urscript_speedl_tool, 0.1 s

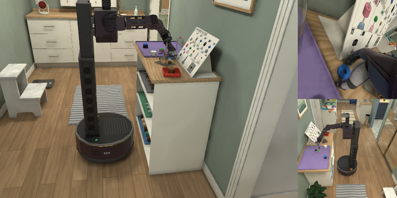R 218 588 1894, 1 100 1, 65 0 -76, 51, tips 13 7 104, 20 71 105, 5 71 105, -8 34 56, -18 33 50. Base. Camera 1463, 2 46 89, 100 -5 0

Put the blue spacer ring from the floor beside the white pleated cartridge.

speedl(in_tool([0.003, 0.003, 0.004, 0.00, 0.00, 0.00]), a=5)
rq_move(93)
set_thumb([0.000, 0.000, 0.000])
set_index([0.000, 0.000, 0.000])
set_middle([0.000, 0.000, 0.000])
set_ring([0.000, 0.000, 0.000])
set_little([0.000, 0.000, 0.000])
set_base([0.000, 0.000, 0.00])
